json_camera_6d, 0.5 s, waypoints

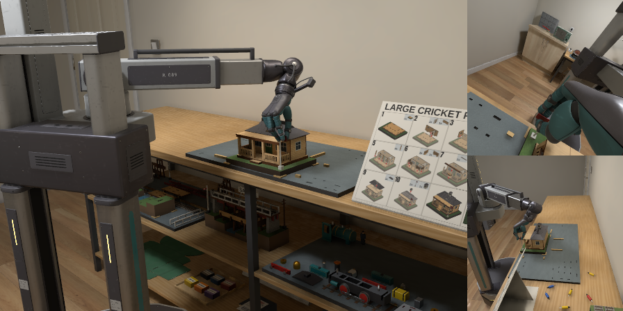R 156 -61 1671, 19 98 10, -73 21 -65, 11, tips 15 35 122, 24 61 123, 7 61 123, -8 29 72, -18 31 64. Base. Camera 550, -5 -96 -27
{"arm": {"position": [0.156, -0.061, 1.671], "rotation": [0.658, -0.052, -0.751, -0.728, 0.213, -0.652], "gripper": 0.011, "thumb": [0.015, 0.035, 0.122], "index": [0.024, 0.061, 0.123], "middle": [0.007, 0.061, 0.123], "ring": [-0.008, 0.029, 0.072], "little": [-0.018, 0.031, 0.064]}, "base": [0.000, 0.000, 0.000]}

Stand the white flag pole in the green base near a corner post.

{"arm": {"position": [0.154, -0.080, 1.663], "rotation": [0.651, -0.065, -0.756, -0.726, 0.236, -0.646], "gripper": 0.014, "thumb": [0.015, 0.033, 0.122], "index": [0.024, 0.062, 0.123], "middle": [0.007, 0.062, 0.123], "ring": [-0.009, 0.031, 0.077], "little": [-0.018, 0.032, 0.069]}, "base": [0.000, 0.000, 0.000]}
